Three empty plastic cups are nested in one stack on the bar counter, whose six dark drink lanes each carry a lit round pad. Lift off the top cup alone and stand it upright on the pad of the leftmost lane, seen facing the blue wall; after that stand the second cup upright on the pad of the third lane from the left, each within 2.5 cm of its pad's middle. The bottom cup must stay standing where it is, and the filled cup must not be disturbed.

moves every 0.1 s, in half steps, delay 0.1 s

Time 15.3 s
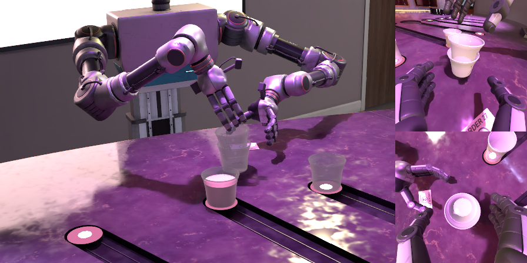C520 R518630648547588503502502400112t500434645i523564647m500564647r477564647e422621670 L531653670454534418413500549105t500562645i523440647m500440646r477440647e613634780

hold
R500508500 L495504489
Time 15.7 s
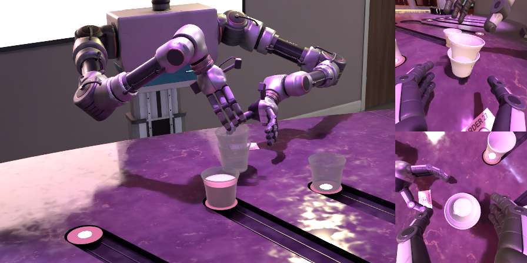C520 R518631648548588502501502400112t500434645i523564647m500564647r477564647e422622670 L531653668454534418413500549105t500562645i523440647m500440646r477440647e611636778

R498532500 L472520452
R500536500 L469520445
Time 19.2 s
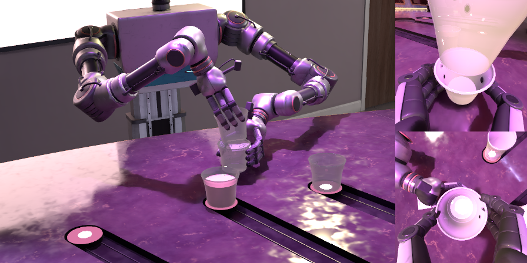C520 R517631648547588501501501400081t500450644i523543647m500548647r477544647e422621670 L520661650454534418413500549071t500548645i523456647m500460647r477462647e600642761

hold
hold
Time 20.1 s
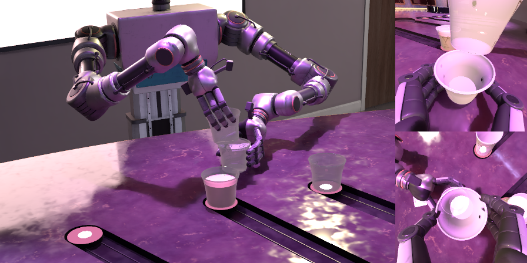C520 R508630640546589497490502401081t500450644i523543647m500548647r477544647e413620668 L520661650454534418413500549074t500550645i523455647m500458647r477461647e600642761

R430504434500534502500e454502498 Lt500508500i500492500m500488500r500488500
R430504434502534502500 L502498502t500513500i500487500m500484500r500481500
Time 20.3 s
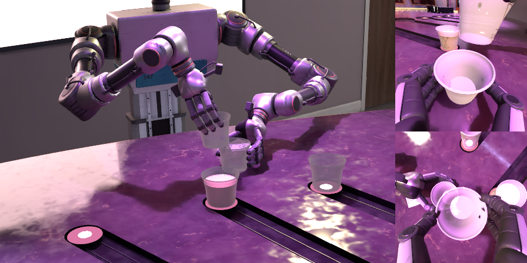C520 R502630634545589492480502402081t500450644i523543647m500548647r477544647e411620668 L520661650454534418413500549076t500551645i523453647m500458647r477460647e600642761

R430504434502536502500 L507496511t500514500i500483499m500481499r500479499
R430504432500536502500 L513492522t500517500i500485499m500483499r500482499
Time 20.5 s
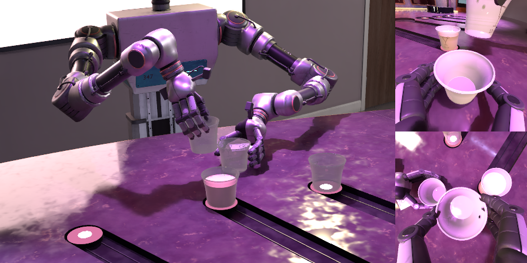C520 R494631627543589487468502405081t500450644i523543647m500548647r477544647e406620668 L520661650454534418413500549090t500556645i523447647m500449647r477450648e601642761

R430504434500536502500 L521484537t500509499
R432504436500536502500 L528478550e534476545
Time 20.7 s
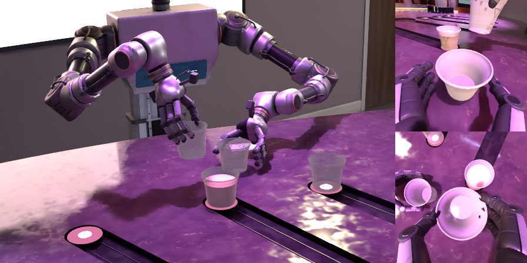C520 R487631619541590482455502411081t500450644i523543647m500548647r477544647e401619668 L521660652454534418413500549111t500565645i523436647m500437647r477438647e602642763

R432502436502534502500 L530474559
R430502432502534502500e480488499 L532468559t500501500
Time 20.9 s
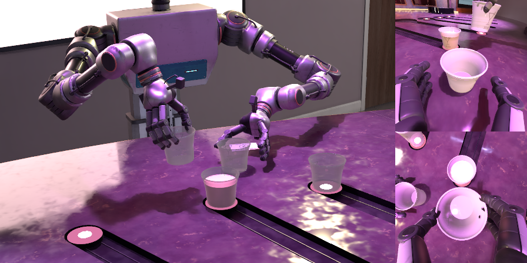C520 R477632610536590476440503420081t500450644i523543647m500548647r477544647e396617668 L525657659454534418413500549119t500569645i523433646m500432647r477433647e608638771

R432504432499536504500e484490500 L531462557
R432504432499536504500e488486498 L529458552
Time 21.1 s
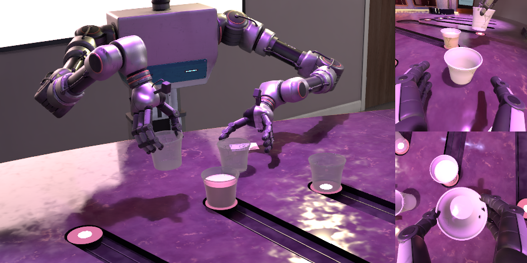C520 R469632603532591473430503428081t500450644i523543647m500548647r477544647e394616668 L529653666454534418413500549120t500569645i523432646m500432647r477432647e612635777

R432504434500536502500 L526456548
R432506434500536502500 L523458541
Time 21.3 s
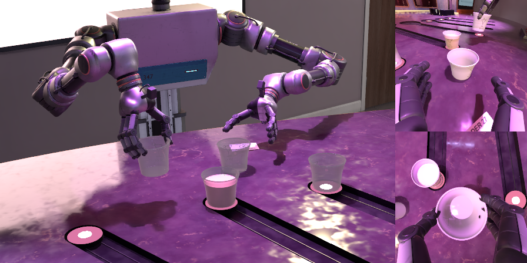C520 R461632596527591469421502438081t500450644i523543647m500548647r477544647e393614668 L532648671454534418413500549121t500570645i523432646m500432647r477432647e615631782

R430508432499536504500 L516468530
R432510432500536502500 L511478520
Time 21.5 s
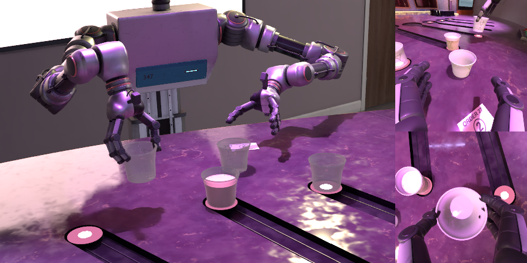C520 R453633588522591466414502450081t500450644i523543647m500548647r477544647e392612668 L534644676454534418413500549121t500570645i523432646m500432647r477432647e617628786

R432516434500534502500
R432520434499534504500 L502498502
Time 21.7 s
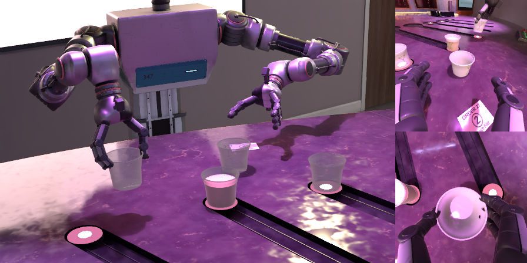C520 R446635581517592464408502462081t500450644i523543647m500548647r477544647e393609667 L535642677454534418413500549121t500570645i523432646m500432647r477432647e617626787

R434528435499536504500
R440536437500534502500 L500500500
